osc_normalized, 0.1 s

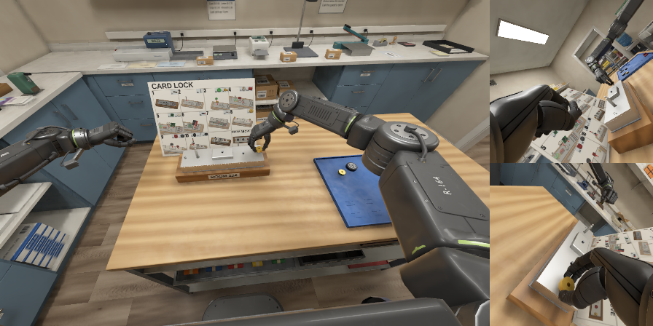R 603 -101 99, 0 0 -100, 2 100 0, 19, tips 13 23 105, 20 54 105, 6 54 105, -9 36 47, -18 35 43. L 597 321 170, 29 -62 -73, -24 69 -68, 0, tips 29 -54 85, 17 -35 54, 4 -34 54, -8 -32 49, -19 -32 46. Base. Head -5 48. Camera 134 -6 550, 66 -6 -75, -9 -100 0

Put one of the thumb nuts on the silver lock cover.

[0.000, -0.001, -0.008, 0.000, 0.000, 0.000, 0.90, 0.000, 0.000, 0.000, 0.000, 0.000, 0.000, 0.000, 0.000, 0.000, 0.000, 0.000, 0.000, 0.000, 0.000, 0.000, 0.000, 0.000, 0.000, 0.000, 0.000, 0.000, 1.00, 0.000, 0.000, 0.000, 0.000, 0.000, 0.000, 0.000, 0.000, 0.000, 0.000, 0.000, 0.000, 0.000, 0.000, 0.000, 0.000, 0.000, 0.000, 0.000, 0.000]
